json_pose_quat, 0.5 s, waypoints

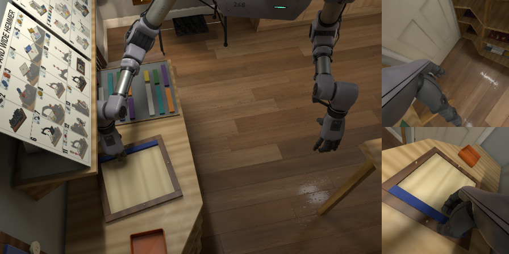R 357 -478 853, -29 -12 -95, 84 44 -31, 32, tips 15 23 124, 23 70 126, 5 70 125, -11 40 66, -27 37 59. L 224 299 916, -38 0 -92, -92 -1 38, 96, tips 15 12 123, 26 -105 124, 5 -106 125, -16 -106 122, -40 -102 103. Base. Camera 909 -80 1881, -56 -10 -82, -15 99 -3
{"right": {"position": [0.357, -0.478, 0.853], "rotation": [0.093, -0.515, -0.843, 0.126], "gripper": 0.032, "thumb": [0.015, 0.023, 0.124], "index": [0.023, 0.070, 0.126], "middle": [0.005, 0.070, 0.125], "ring": [-0.011, 0.040, 0.066], "little": [-0.027, 0.037, 0.059]}, "left": {"position": [0.224, 0.299, 0.916], "rotation": [0.139, 0.697, -0.690, -0.138], "gripper": 0.096, "thumb": [0.015, 0.012, 0.123], "index": [0.026, -0.105, 0.124], "middle": [0.005, -0.106, 0.125], "ring": [-0.016, -0.106, 0.122], "little": [-0.040, -0.102, 0.103]}, "base": [0.000, 0.000, 0.000]}

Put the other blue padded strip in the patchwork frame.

{"right": {"position": [0.267, -0.506, 0.859], "rotation": [0.085, -0.732, -0.673, 0.063]}, "left": {"position": [0.224, 0.299, 0.915]}}
